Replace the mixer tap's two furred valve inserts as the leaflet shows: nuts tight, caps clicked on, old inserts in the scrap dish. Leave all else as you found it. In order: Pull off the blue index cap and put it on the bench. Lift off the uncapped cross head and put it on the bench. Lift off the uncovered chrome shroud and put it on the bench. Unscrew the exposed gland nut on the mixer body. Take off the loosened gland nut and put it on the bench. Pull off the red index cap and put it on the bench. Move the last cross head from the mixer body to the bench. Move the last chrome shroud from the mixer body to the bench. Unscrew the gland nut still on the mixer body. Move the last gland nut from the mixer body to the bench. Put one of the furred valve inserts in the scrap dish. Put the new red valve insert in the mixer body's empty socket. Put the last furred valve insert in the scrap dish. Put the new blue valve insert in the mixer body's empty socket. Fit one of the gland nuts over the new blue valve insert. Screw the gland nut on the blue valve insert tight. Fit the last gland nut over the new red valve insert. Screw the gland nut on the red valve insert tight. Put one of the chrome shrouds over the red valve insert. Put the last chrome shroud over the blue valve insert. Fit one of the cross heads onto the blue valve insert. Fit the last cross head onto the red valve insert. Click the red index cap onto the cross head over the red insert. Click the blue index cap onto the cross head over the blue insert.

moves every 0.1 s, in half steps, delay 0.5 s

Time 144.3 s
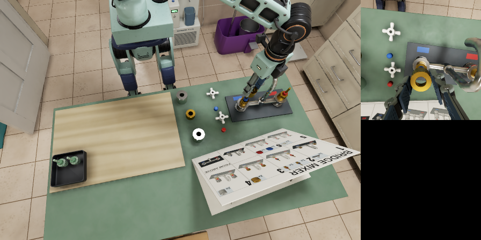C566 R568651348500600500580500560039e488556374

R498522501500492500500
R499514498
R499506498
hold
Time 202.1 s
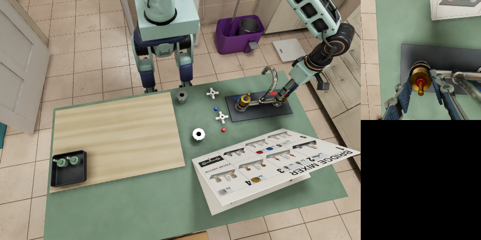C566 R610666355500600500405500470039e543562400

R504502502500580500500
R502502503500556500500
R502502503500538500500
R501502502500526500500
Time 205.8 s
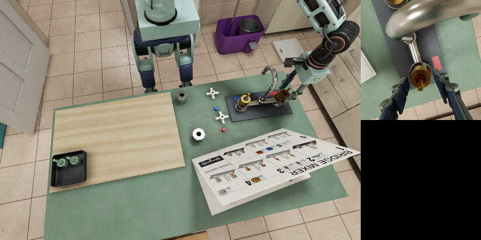C566 R611660355500600500485500599051e548561409

R460474424501442502500
R435492424500440500500
R414502432500436500500
R398512448500434500500
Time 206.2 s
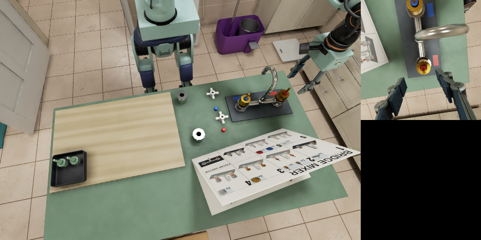C566 R609639351500600500462500592063e543556407

R393528460500432500500
R394540469500434500500
R395546471498434501500
R397548470501434502500
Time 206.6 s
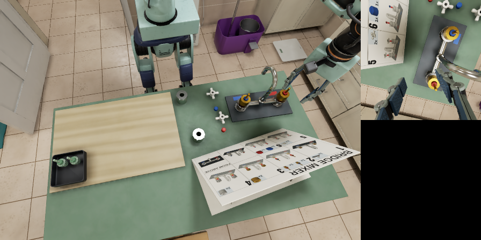C566 R596636335500600500424500566063e536555398

R394548469501434502500
R396548468500434500500
R397548470500434500500
R394550469499434503500
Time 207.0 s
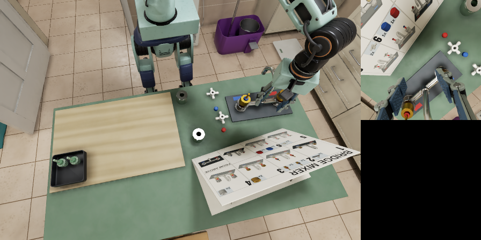C566 R573644327500600500402500521063e523546394

R397548470499436503500
R398546472500434500500
R400546472500436500500
R420536477500450500500
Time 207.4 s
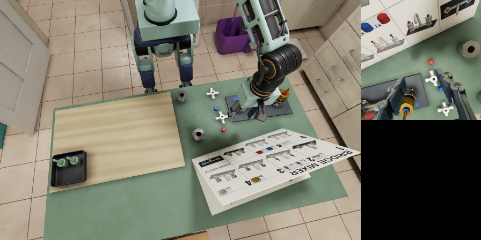C566 R550654320500600500404500470063e511544388

R444526484500464500500
R470514492500482500500
hold
R501498502499500503500
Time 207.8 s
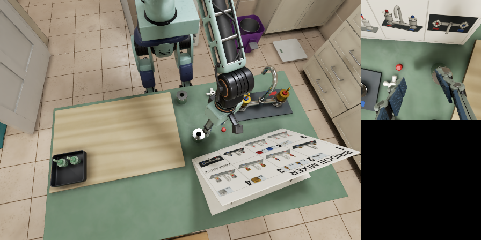C566 R528665314500600500429500429063e499545380

R503498501
R502500499500500500500
hold
hold
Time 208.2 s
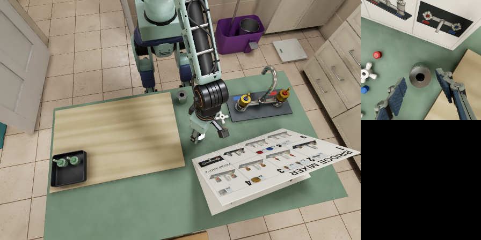C566 R520668311500600500442501418063e494546377

R498518504
R497536506500502500500
R496540505
R498530501
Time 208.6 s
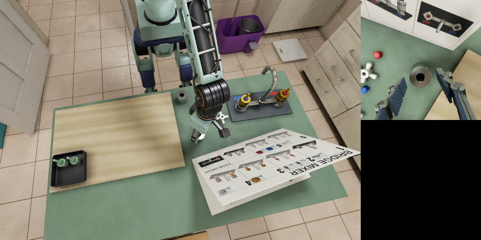C566 R520668311500600500442500418063e494546378

R500516500
hold
hold
R500500500499500498476
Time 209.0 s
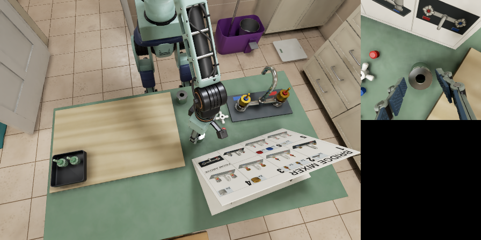C566 R519674312500600500442500419063e495549376

hold
R498500501500500500500
hold
hold
hold
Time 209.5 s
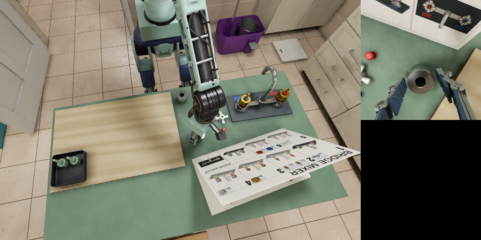C566 R520676312500600500442500419063e495550375

hold
hold
R500476500
R503450501
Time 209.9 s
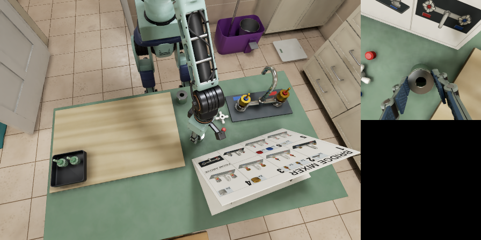C566 R519676312500600500442500419048e495549375

R512440505
R528446509
R559460514
R588468523
R602474528
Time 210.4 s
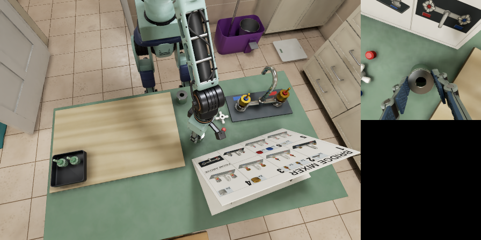C566 R519673312500600500442500419048e494547377

R608474530
R610476530
R610476530
R608474530
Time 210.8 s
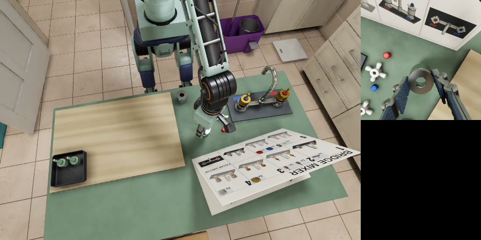C566 R528662315500600500442500419048e498543382

R608474530
R608476530
R610474530
R608474530
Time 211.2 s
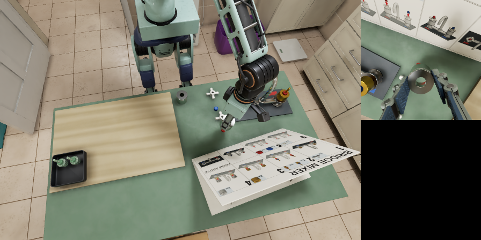C566 R552657322500600500442500419048e509545385

R609474531
R605476541
R596476553
R577476573
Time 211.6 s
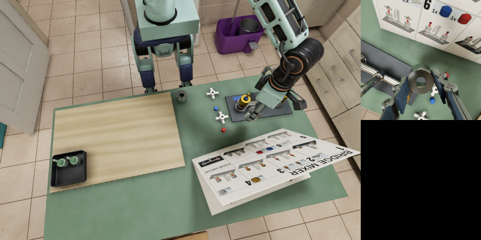C566 R576651328499600500442500419048e521550388

R558478587
R536484578
R519494556
R509500527
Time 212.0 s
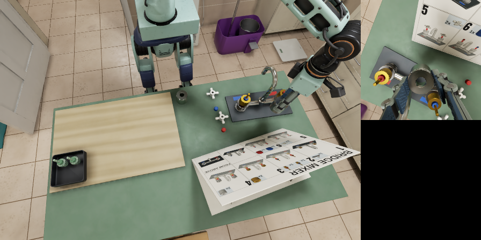C566 R599646337499600500442500419048e533558391

R502500508
hold
hold
R500528500
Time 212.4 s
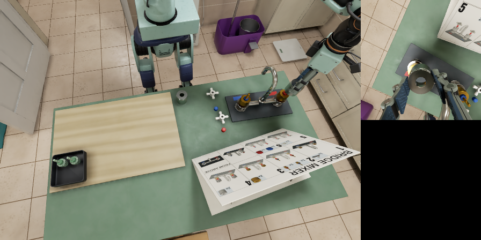C566 R610642353500600499442499419048e536554399

R501558497
R501564497
R500554500
R498548501
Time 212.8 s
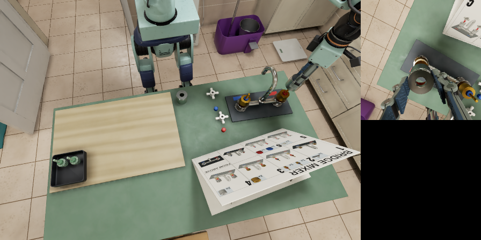C566 R610642355500600500442500419048e536554399

R500548500
R500542500
R500534500
R500520500
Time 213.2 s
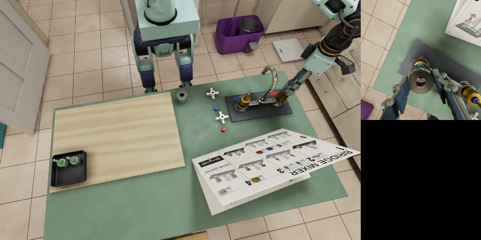C566 R610653355500600500442500419048e538557398

hold
hold
R500502500500500500514
R500502500500500500512
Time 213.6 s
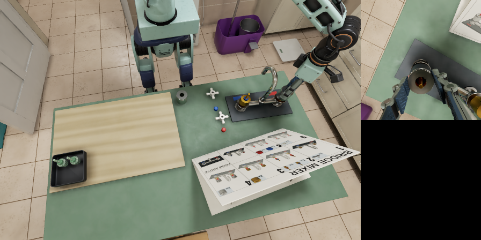C566 R610662355500600500442500419048e540561396

hold
hold
hold
hold
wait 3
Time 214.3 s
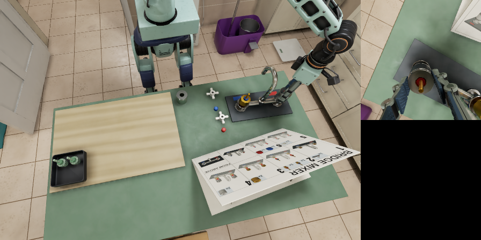C566 R610664355500600500442500419049e540561396

hold
R500474500
R500444500
R499410498
R496396493500500500503
R491398477
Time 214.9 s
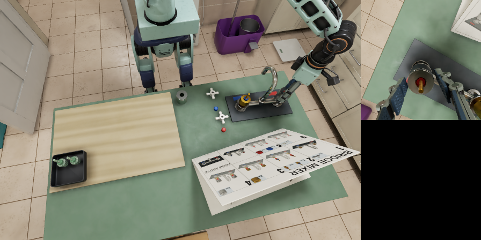C566 R610664355500600500442500419060e540561396

R484420456
R470454432
R453486416
R426500421
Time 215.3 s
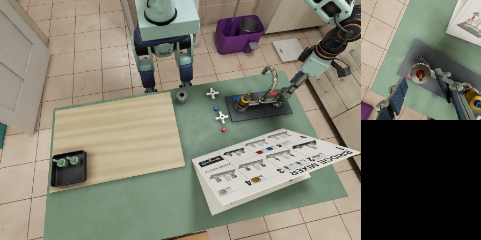C566 R610647355500600500442500419062e536555398

R403502441
R387500478500500500500
R387506508
R390522525
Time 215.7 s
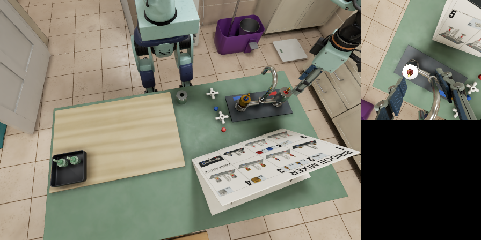C566 R604635342500600500442500419063e533556393

R388538531
R392544533
R392546533
R392546533
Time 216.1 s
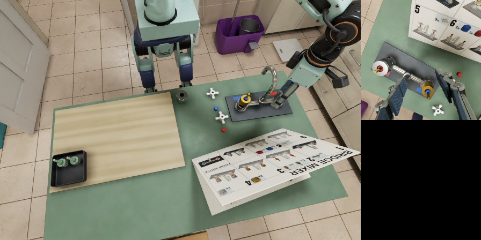C566 R581636335501600500442501419063e519544393

R391546531
R394546532
R392546533
R392544533
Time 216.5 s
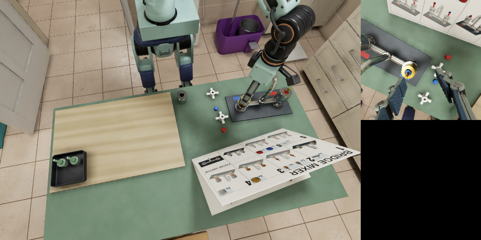C566 R557645342501600500442500419063e506532400

R393544530
R391546531
R397544530
R417534525
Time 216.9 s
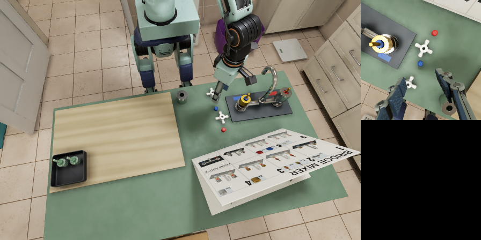C566 R533656349501600500442500419063e496527404

R443524517
R471512510
hold
hold
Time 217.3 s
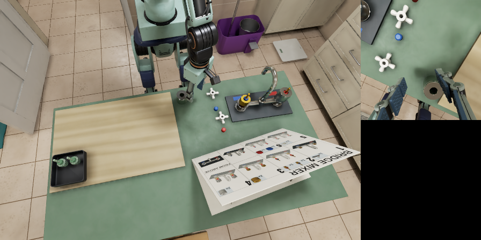C566 R510665355501600500442501419063e488525404

hold
R500520500
R498536501
R500536500
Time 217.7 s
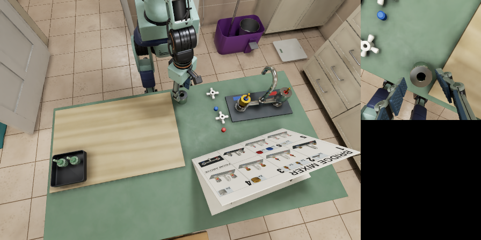C566 R502669358501600500442501419063e486525404

R500526500
hold
R500504500
hold
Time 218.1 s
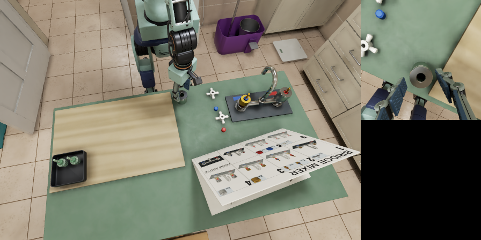C566 R502673358500600500442500419063e487527401

R500500500500500500477
hold
hold
hold
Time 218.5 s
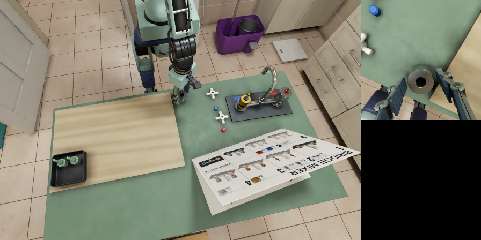C566 R502676358500600500442500419063e488529398

hold
hold
hold
hold
R500476500
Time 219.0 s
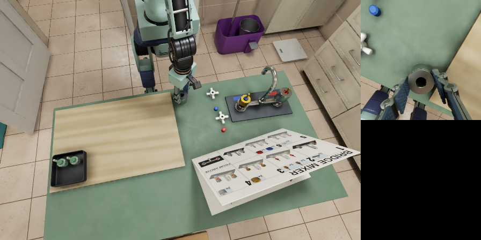C566 R502676358500600500442500419048e487529398

R502452499
R513440499
R530442496
R559448491
R587456486
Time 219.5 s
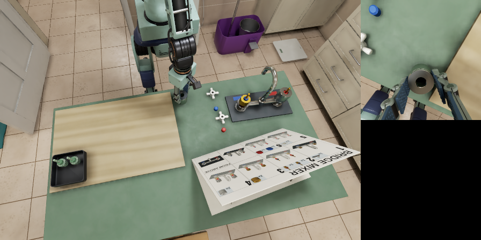C566 R502676358500600500442500419048e487528399

R602462484
R607460484
R607460484
R608460483
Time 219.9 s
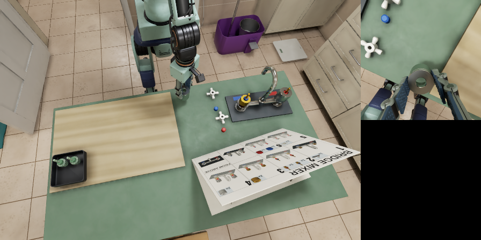C566 R507663357500600500442500419048e487524408

R607460484
R607460484
R607462484
R602468484e549524485
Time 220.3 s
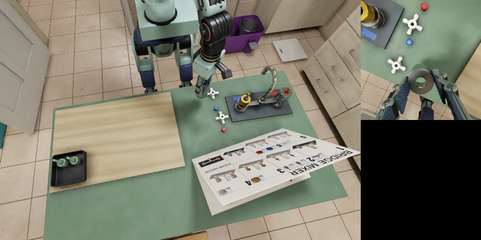C566 R529654354500600500442500419048e494525408

R581482488
R558494492
R529498495
hold
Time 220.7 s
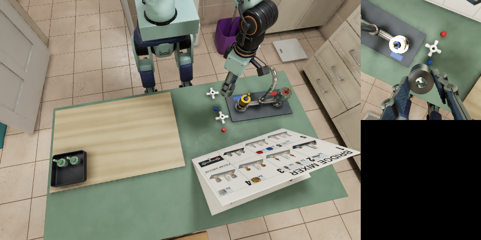C566 R552645351500600500442500419048e503529404

hold
hold
R499530498
R499558498
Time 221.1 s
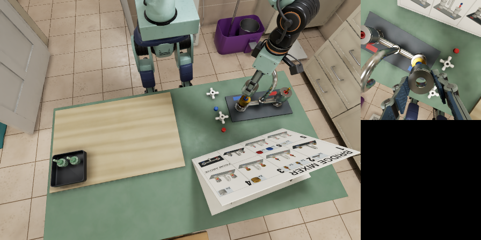C566 R568642348500600500442500419048e511533402

R499564498
R500552500
R498550501
R500548500
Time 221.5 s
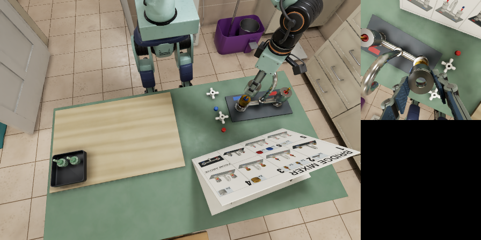C566 R569642348500600500442500419048e511534401

R500542500
R500532500
R500520500
hold
